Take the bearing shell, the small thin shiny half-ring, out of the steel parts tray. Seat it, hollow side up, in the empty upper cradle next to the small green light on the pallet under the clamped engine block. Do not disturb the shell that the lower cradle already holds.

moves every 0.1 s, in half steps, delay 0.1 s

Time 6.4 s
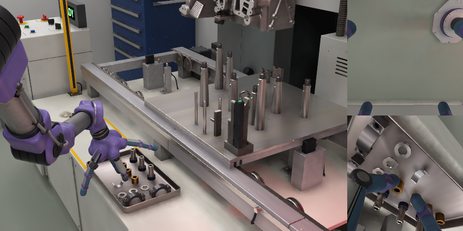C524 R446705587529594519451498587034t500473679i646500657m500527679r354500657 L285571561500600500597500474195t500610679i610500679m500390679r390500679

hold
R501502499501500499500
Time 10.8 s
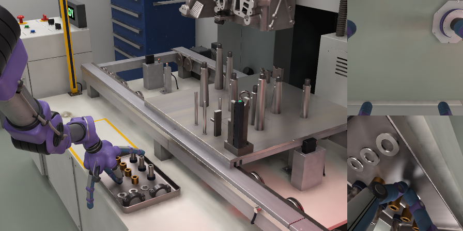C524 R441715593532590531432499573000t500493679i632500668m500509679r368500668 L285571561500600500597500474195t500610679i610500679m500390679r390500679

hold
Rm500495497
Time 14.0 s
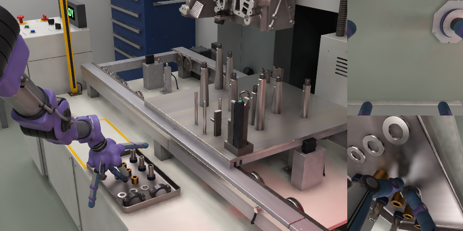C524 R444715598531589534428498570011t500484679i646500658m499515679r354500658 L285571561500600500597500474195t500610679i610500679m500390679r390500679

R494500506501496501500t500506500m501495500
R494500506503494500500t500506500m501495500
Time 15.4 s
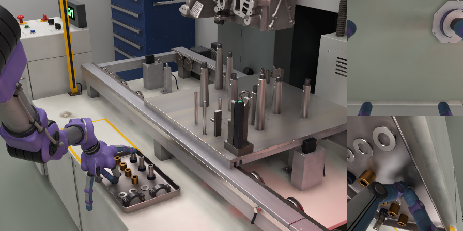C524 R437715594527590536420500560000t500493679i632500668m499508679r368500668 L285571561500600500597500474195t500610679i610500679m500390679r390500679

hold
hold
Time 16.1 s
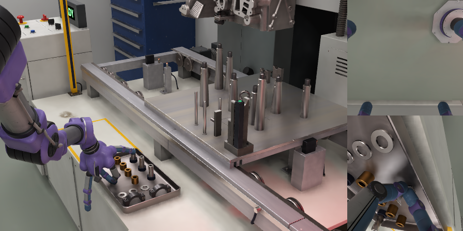C524 R436715593525591533420500560000t500492679i632500668m500508679r368500668 L285571561500600500597500474195t500610679i610500679m500390679r390500679

R498500484489504509500
R498500487490502507500
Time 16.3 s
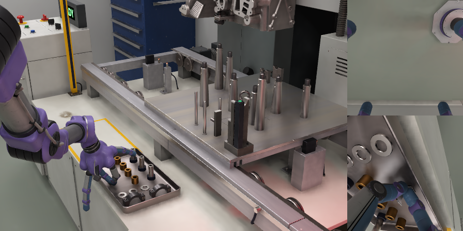C524 R436715591523593530421500562000t500492678i632500668m499508679r368500668 L285571561500600500597500474195t500610679i610500679m500390679r390500679

R498500490493502504500m501497498
R500500494
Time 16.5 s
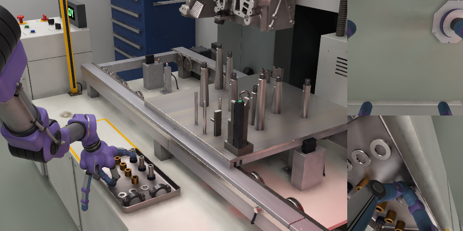C524 R435715590521594527422500562000t500492678i632500668m499508678r368500668 L285571561500600500597500474195t500610679i610500679m500390679r390500679

hold
hold
R506500500503506500500t500501499i501500500m500499499r499500500
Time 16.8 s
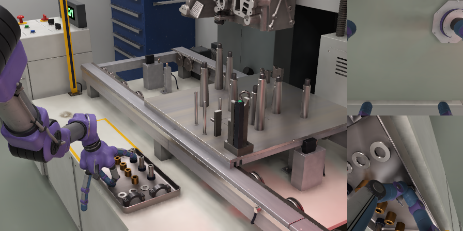C524 R435715589521594526422500563000t500492678i632500668m500508678r368500668 L285571561500600500597500474195t500610679i610500679m500390679r390500679

R511500500504512499500t500492500i506500496m500508500r494500496
R513500501504514499500t500484502i512500491m500517501r488500491
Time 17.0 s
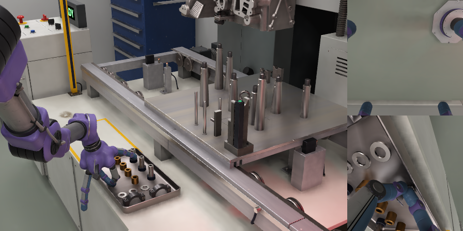C524 R436715589521594526423500564000t500492678i632500668m500508678r368500668 L285571561500600500597500474195t500610679i610500679m500390679r390500679

R513498504506514497500t500481501i512500490m500519501r488500490
R511498506506516494500t500488500m500515501
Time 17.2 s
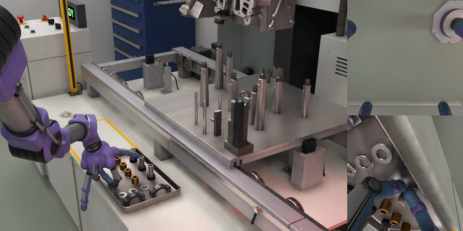C524 R437715589523594526427499568010t500484679i638500664m500514678r362500664 L285571561500600500597500474195t500610679i610500679m500390679r390500679

R507498504506516494500
R503498506506512497500m500502501
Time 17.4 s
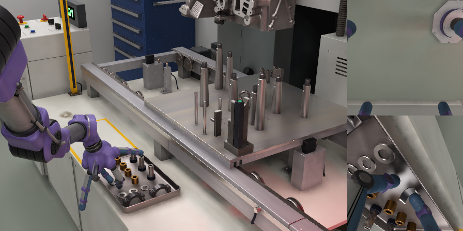C524 R439715590526593527431499572032t500473679i645500659m500525678r355500659 L285571561500600500597500474195t500610679i610500679m500390679r390500679

R500502506504508499500
R494500509504506499500m500499500
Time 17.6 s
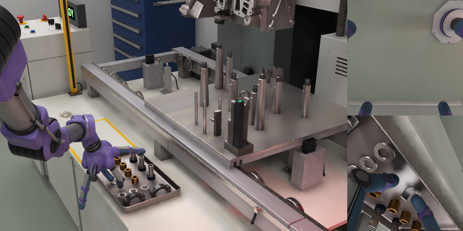C524 R439715590529592527434498575036t500472679i646500657m500528679r354500657 L285571561500600500597500474195t500610679i610500679m500390679r390500679

R492500509504504496500
R493500510
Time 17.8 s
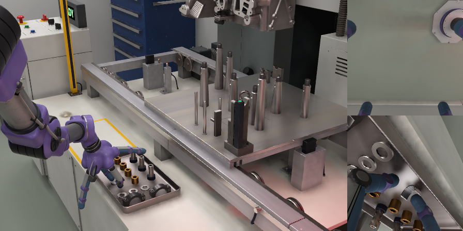C524 R439715591530591528436497577036t500472679i646500657m500528679r354500657 L285571561500600500597500474195t500610679i610500679m500390679r390500679

R494500511503500497500
R499500513
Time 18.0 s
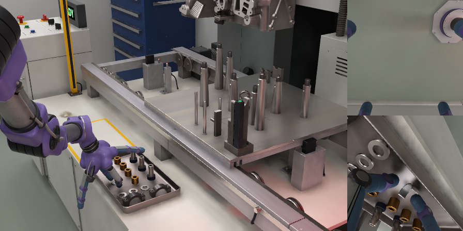C524 R438715592532590529437497577035t500472679i646500657m500527679r354500657 L285571561500600500597500474195t500610679i610500679m500390679r390500679

R502502510
R509500511
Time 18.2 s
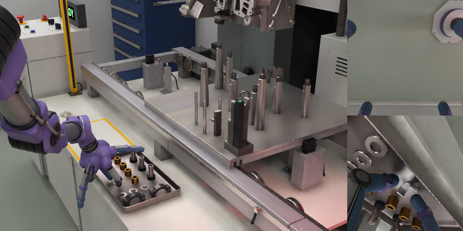C524 R438715593532590530437497577035t500472679i646500657m500527679r354500657 L285571561500600500597500474195t500610679i610500679m500390679r390500679

R511504508
R510500507
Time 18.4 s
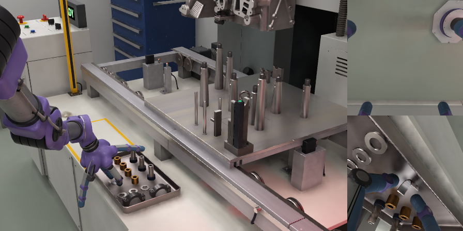C524 R438715594532590530437497577035t500472679i646500657m500527679r354500657 L285571561500600500597500474195t500610679i610500679m500390679r390500679

R504500504
R503500503
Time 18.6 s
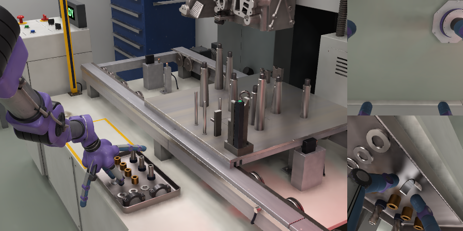C524 R440715595532590530437497577035t500472679i646500657m500527679r354500657 L285571561500600500597500474195t500610679i610500679m500390679r390500679

R501500501
hold
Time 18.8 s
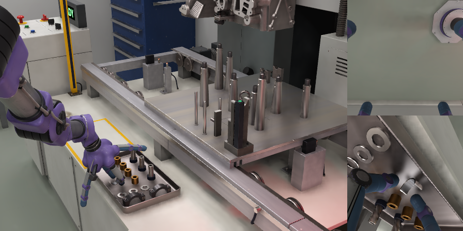C524 R440715596532590530437497577035t500472679i646500657m500527679r354500657 L285571561500600500597500474195t500610679i610500679m500390679r390500679

hold
Rt500504500m500495500
R501502499
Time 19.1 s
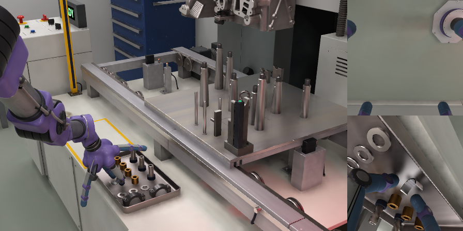C524 R440715596532590530437497577035t500472679i646500657m500527679r354500657 L285571561500600500597500474195t500610679i610500679m500390679r390500679

Rt500504500m500495500
Rt500504500m500495500
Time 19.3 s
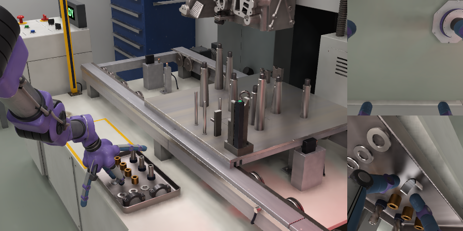C524 R440715596532590530437497577029t500475679i646500657m500524679r354500657 L285571561500600500597500474195t500610679i610500679m500390679r390500679

Rt500504500m500495500
Rt500504500m500495500
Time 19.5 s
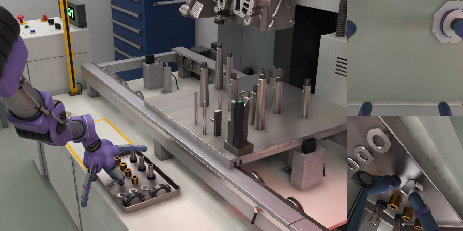C524 R440715595532590530437497577025t500477679i646500657m500522679r354500657 L285571561500600500597500474195t500610679i610500679m500390679r390500679

Rt500504500m500494500
Rt500504500m500494500
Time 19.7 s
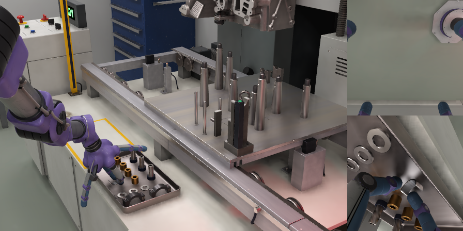C524 R440715595532590530437497577019t500480679i646500657m500519679r354500657 L285571561500600500597500474195t500610679i610500679m500390679r390500679

Rt500504500m500494499
Rt500501499m500497498
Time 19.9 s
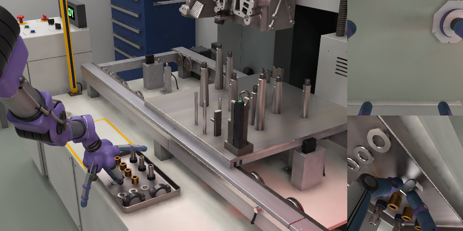C524 R440715595532590530437497577014t500482679i646500657m500516680r354500657 L285571561500600500597500474195t500610679i610500679m500390679r390500679

Rt500503498i497500503m500493496r503500503
Rt500506496i493500506m500490494r507500506
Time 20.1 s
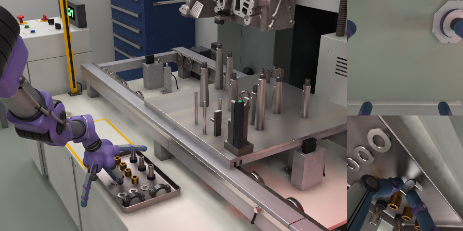C524 R440715595532590530437497577013t500483679i646500657m500515680r354500657 L285571561500600500597500474195t500610679i610500679m500390679r390500679

Ri492500506r508500506
Ri492500506r508500506
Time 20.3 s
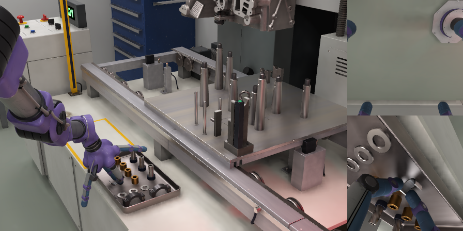C524 R440715595532590530437497577012t500483679i643500660m500514679r357500660 L285571561500600500597500474195t500610679i610500679m500390679r390500679

R500494500i492500506r508500506
R500490500t500506497i492500505r508500505
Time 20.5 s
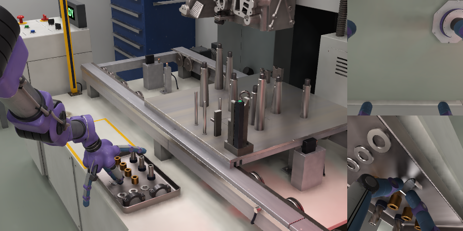C524 R440715595532590530437497577011t500483678i638500664m500514679r362500664 L285571561500600500597500474195t500610679i610500679m500390679r390500679

R499484501i492500505r508500505
R499480501i492500505r508500505
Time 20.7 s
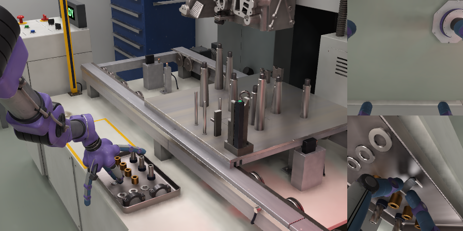C524 R440714595532590530437497577011t500483678i633500667m500514679r367500667 L285571561500600500597500474195t500610679i610500679m500390679r390500679

R500480500i492500505m500492496r508500505
R501482499i492500504r508500504
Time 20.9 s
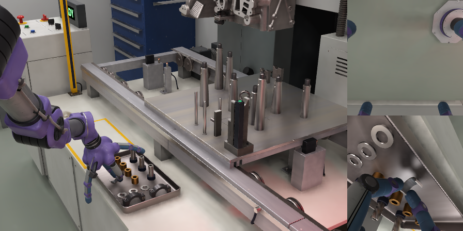C524 R440712596532590530437497577011t500483678i628500670m500514679r372500670 L285571561500600500597500474195t500610679i610500679m500390679r390500679

R500490500i492500504r508500504
Ri493500504r507500504
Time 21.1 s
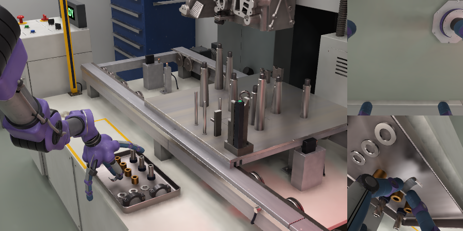C524 R440710595532590530437497577011t500483678i623500673m500514679r377500673 L285571561500600500597500474195t500610679i610500679m500390679r390500679

R501498501501500499500
hold
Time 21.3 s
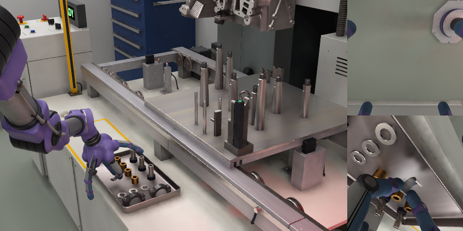C524 R440710596532590530437497577012t500483678i619500675m500514679r381500675 L285571561500600500597500474195t500610679i610500679m500390679r390500679

hold
R507478490496500504500
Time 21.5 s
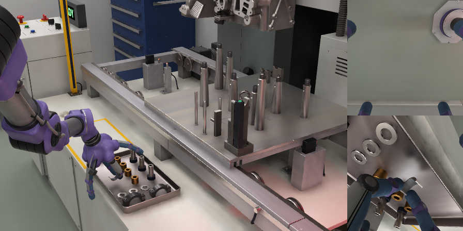C524 R440710595532590530437497577012t500483678i617500677m500514679r383500677 L285571561500600500597500474195t500610679i610500679m500390679r390500679

R517452477492500509500
R526430464490502513500
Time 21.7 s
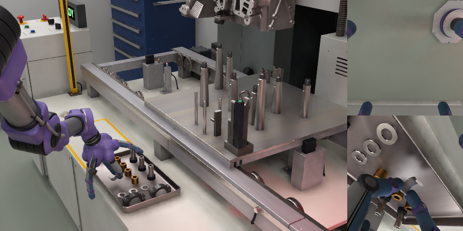C524 R441708595531590529437497577011t500483678i616500677m500514679r384500677 L285572561500600500597500474195t500610679i610500679m500390679r390500679

R532418459490504513500
R536412454
